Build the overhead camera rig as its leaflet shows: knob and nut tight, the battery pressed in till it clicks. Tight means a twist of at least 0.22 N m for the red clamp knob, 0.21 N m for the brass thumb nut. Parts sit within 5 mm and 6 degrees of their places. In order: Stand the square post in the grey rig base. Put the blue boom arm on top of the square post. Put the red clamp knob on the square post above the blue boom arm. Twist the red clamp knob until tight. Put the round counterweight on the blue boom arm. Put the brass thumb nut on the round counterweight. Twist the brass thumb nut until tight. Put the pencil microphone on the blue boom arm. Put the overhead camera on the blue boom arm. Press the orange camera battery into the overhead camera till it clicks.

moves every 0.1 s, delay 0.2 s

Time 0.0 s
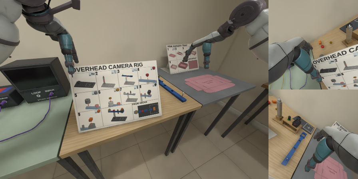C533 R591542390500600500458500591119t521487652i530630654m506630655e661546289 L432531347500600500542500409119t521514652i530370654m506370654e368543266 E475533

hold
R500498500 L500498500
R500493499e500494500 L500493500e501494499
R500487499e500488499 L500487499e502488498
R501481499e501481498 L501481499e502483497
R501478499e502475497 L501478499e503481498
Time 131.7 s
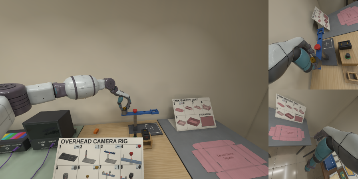C517 R687551275500600500541500591119t521487652i530630654m506630655e652537148 L478594424501600500424501435034t521470653i530414655m506417654e374533331 E525517

L501500501501466500500
L500500501500464500500
L500500502500461501500
L501500502500457501500e527487515
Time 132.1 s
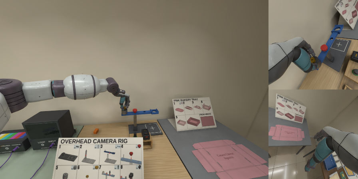C517 R687551275500600500541500591119t521487652i530630654m506630655e652537148 L478593424502600500466501406033t521469653i530415655m506415654e376530332 E525517

L501499502499453501500
L500499501499449502500
L500500501499448502500e552489524
L500500502499448502500
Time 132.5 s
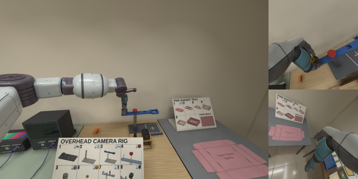C517 R687551275500600500541500591119t521487652i530630654m506630655e652537148 L478593425503600500531499405033t521469653i530415655m506415654e389526339 E525517

L500499501499448502500e553496520
L499500500498448502500e554498518
L500500500498448502500e554494514
L499501500498448502500t500497500i500504500m500503500e554489510
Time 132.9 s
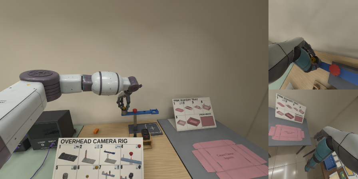C517 R687551275500600500541500591119t521487652i530630654m506630655e652537148 L478593425503600501589497454033t521469653i530415655m506415654e410524347 E525517

L499499500498448501500t500494501i500506500m500506501e552489508
L499499499498459501500t500491500i500501499m500509500
L500499500499481501500t500499499i500502499m500499500
L500500500499498501500t501497498i500504499m500497499
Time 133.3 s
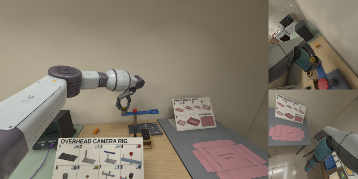C517 R687551275500600500541500591119t521487652i530630654m506630655e652536148 L477593425502600501598497520028t521466653i530418655m506418654e425521350 E525517

L499499499500505500500t501494498i500507499m500498499
L500499499500517500500t501492498
L501500500500535500500t501491498i500506499m500503500e478486493
L501500500501547500500t500491498
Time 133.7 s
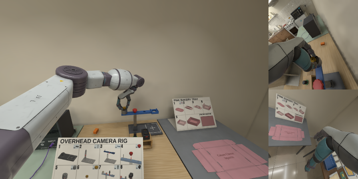C517 R687550275500600500541500591119t521487652i530630654m506630655e652536148 L477593425502600501595498530023t522463652i530422654m506419654e427521350 E525517

L501500499501552500500
L499500499501552500500t499492498i500505498m500503499
L499500499501552500500
L500500499501552499500i500505499e446502481
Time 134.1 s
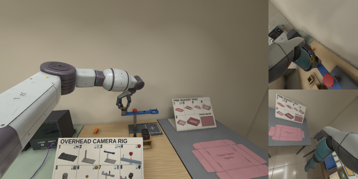C517 R687551275500600500541500591119t521487652i530630654m506630655e651537148 L478593425501600500593499462018t523461652i530424654m505421654e411517346 E525517

L499500499501552499500t499491498
L499499498501552499500e447511478
L499500498501551498500m501503500
L499500499501548498500t499491498e458517480
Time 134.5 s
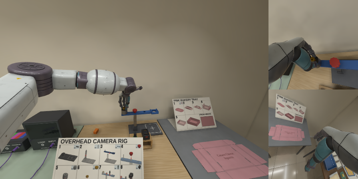C517 R687551275500600500541500591119t521487652i530630654m506630655e652537148 L478594425500600500540500408018t523461652i530425654m505421654e390519338 E525517

L499500499501543498500
L499500500500539498500e476512487
L499500500500537498500
L499500500500534499500
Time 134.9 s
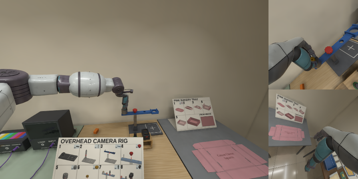C517 R687550275500600500541500591119t521487652i530630654m506630655e652537148 L479593424500600500474500404018t523461653i530425654m506421654e377525331 E525517

L499500500500533499500
L499500500500533499500
L499500500500533499500e501524506
L499500500500533499500t498491497m500504498
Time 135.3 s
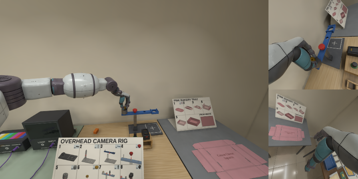C517 R687551275500600500541500591119t521487652i530630654m506630655e652537148 L478593424500600501430501429018t523461653i530425654m506421654e374530330 E525517

L499500500499535499500
L500500500499538499500
L500500500500538500500
L500500500500526500500e521505514
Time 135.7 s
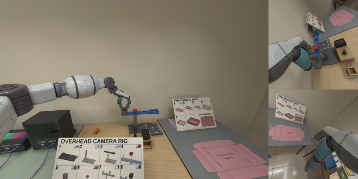C517 R687551275500600500541500591119t521487652i530630654m506630655e652537148 L478593424501600501404501472018t522461652i530425654m505421654e379539335 E525517

L501500500499511500500
hold
hold
Lt499494498i499502499m501503499
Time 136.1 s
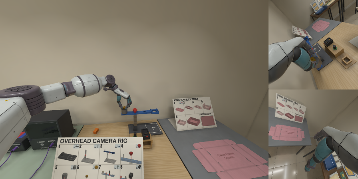C517 R687550275500600500541500591119t521487652i530630654m506630655e651536148 L477592423501600501400501502018t522461652i530425654m505421654e384539338 E525517

Lt498494499
Lt499496500i500501500m500502500
L501500500500501500500t500499500i501500500m499500500
L500500500500500500500t500500499
L501500500500496500500t500500499i500499500m500499500
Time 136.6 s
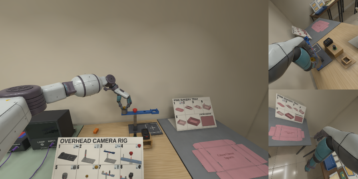C517 R687550275500600500541500591119t521487652i530630654m506630655e652536148 L477592423501600500400501502019t522462653i530425654m506421654e384539338 E525517

L501499501500489500500t500500499m500498500
L500499500500476500500t500501500i500498500e482492488
L500499499500466500500t500503500i500496500m500496500
L501498499500463499500t500503500i500495500
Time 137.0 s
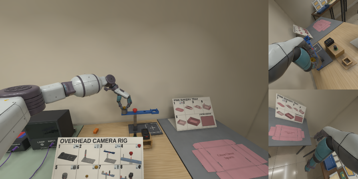C517 R687550275500600500541500591119t521487652i530630654m506630655e651536148 L477592424501600500400501490022t522464652i530424654m505420654e380538336 E525517

L501503500500465499500
Re500500501 L501499502501466499500i500496500e489487490
L501499502501467500500m501499500
L500500501500467500500i500497500
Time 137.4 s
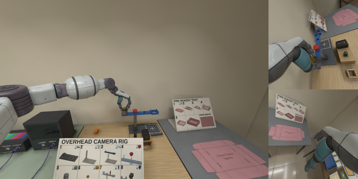C517 R687552276500600500541500591119t521487652i530630654m506630655e652538148 L478594424501600500419501441029t522467653i530419654m505417654e374535331 E525517

L500499500500466500500t500501501i499498501
L500500500501465500500
L501500501501463500500
L501500502500461501500
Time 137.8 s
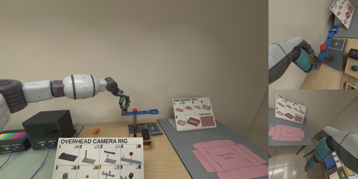C517 R687551275500600500541500591119t521487652i530630654m506630655e652537148 L478593424502600499457500410032t522468653i530415654m506416654e375531331 E525517

L501500502499456501500e531486517
L500501502499451501500
L500500502500448502500e547487523
L500500501499448502500
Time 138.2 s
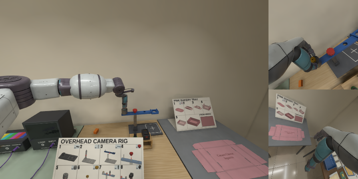C517 R687551275500600500541500591119t521487652i530630654m506630655e652536148 L478593425503600500518499402033t522468653i529415655m506416654e386526337 E525517

L500500501499448502500e555491522
L499502501498448502500
L499499500498448502500e553501518
L499500499498448502500t500498500i500502500e554492513
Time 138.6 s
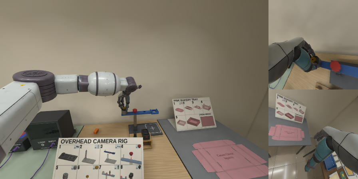C517 R687551275500600500541500591119t521487652i530630654m506630655e652536148 L478593425504600501581498442033t522468653i529415655m506416654e406524346 E525517

L499500499498448502500t500495500i500506500m500504501e555487510
L499498499498449502500t500494500m500507501e550493508
L500498500498465501500t500495500i500506500m500504501
L500501500t500501500i500505500m500505500
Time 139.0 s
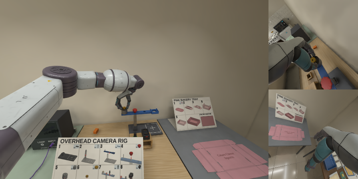C517 R687551275500600500541500591119t521487652i530630654m506630655e651536148 L477593425502600501599497516027t521466654i529419655m506418655e426521350 E525517

L499500500499501501500t500497499i500502499m500501499
L500499499500508500500t501492498i500504499m500502499
L501500499501522500500t501486497i500505498m500502499e486491496
L501500500501540500500t501486497i500506498m500502499
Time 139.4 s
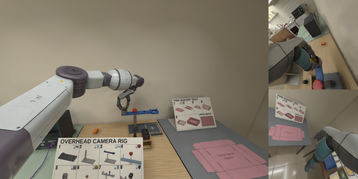C517 R687551275500600500541500591119t521487652i530630654m506630655e652537148 L477593425501600500594499533022t521465654i529423655m506423654e429521350 E525517

L500500500501550500500i500508498m500503499e461487489
L500500500501552500500
L500500499501552500500
L501501499501552500500
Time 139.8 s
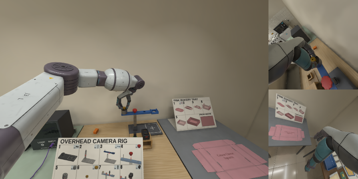C517 R687551275500600500541500591119t521487652i530630654m506630655e651537148 L477593425501600500597499475019t522462653i530422655m506423654e414516346 E525517

L501501499501552499500e447504481
L501501498501552499500
L501501498501551499500e449511478
L501501498501550498500
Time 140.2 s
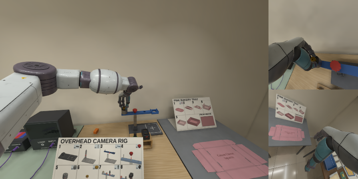C517 R687551275500600500541500591119t521487652i530630654m506630655e652537148 L478593425500600500552500415019t521462653i530422655m506424654e394518339 E525517

L501501499500547498500
L500502499500542499500e470516485
L500502500500539499500
L501501499500537498500e486511493
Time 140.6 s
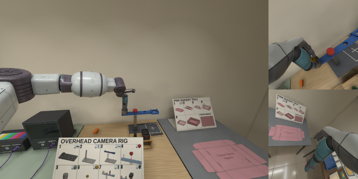C517 R687551275500600500541500591119t521487652i530630654m506630655e652537148 L478593424500600500484500401019t521462653i530422655m506424654e379524332 E525517

L500501499500534498500
L499501499500533499500
L500501500500533499500e499521504
L500501500500533499500e503525508
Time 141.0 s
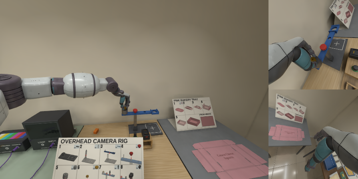C517 R687551275500600500541500591119t521487652i530630654m506630655e652537148 L478593424500600501441501419019t521463653i530423655m506424654e374527330 E525517

L500502500500533499500
L500502500499535500500
L501501500499538500500
L501501500500536500500
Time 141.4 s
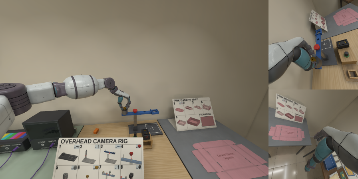C517 R687551275500600500541500591119t521487652i530630654m506630655e652537148 L478593424501600501407502462019t521463653i530423655m506424654e378538334 E525517

L501501500500522500500
hold
hold
hold
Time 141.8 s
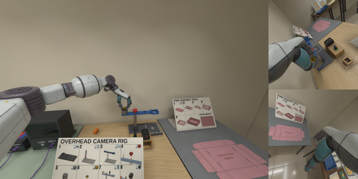C517 R687551275500600500541500591119t521487652i530630654m506630655e651537148 L478593424502600501400502502019t521463653i530423655m506424654e384541338 E525517

hold
L501501500499501500500t500491498i500506498m500502499
L500501500t500498500i500502500m500501500e502496501
L500501501500497501500t500501500i500499500m500499500
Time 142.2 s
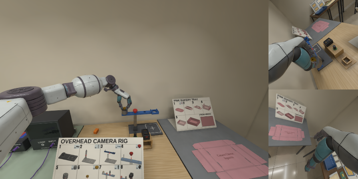C517 R687551275500600500541500591119t521487652i530630654m506630655e652537148 L478593424502600501400502503019t521463653i530423655m506424654e385541339 E525517

L501501501500491500500
L501501500500479500500i500498500m500498500
L501501500500468500500t500500499i500498500m500498500
L501501499500464500500t501502499i500495500m500496500e477489484
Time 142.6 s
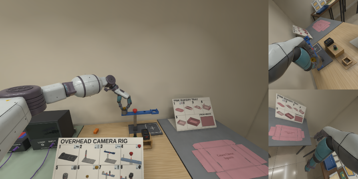C517 R687551275500600500541500591119t521487652i530630654m506630655e652537148 L478593424501600500400501497022t521466654i530422655m506423654e383540338 E525517

L501501500500465499500t501505499i500490500m500494500
L501500500500467499500t500504500i500490500
L501499501500467499500t500502500i500496500m500495500e492487492
L501500501501467500500i500501500
